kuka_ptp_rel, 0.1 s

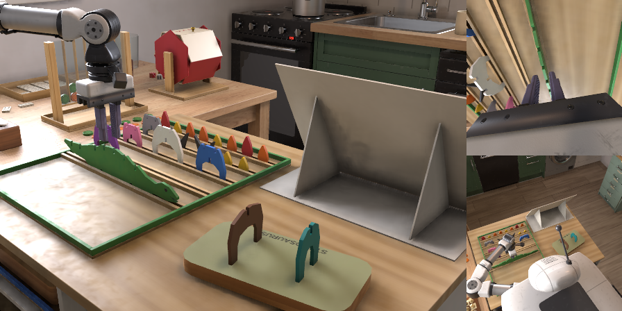R joints -64 93 94 125 90 85 36, 634 14 112, 0 0 -100, -99 11 0, 21. Torso joints 648. Base. Camera -56 -838 487, 74 56 -37, 60 -80 0

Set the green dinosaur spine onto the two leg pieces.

PTP_REL {A1 -0.01, A2 -0.10, A3 0.23, A4 -0.03, A5 0.21, A6 -0.14, A7 0.04}
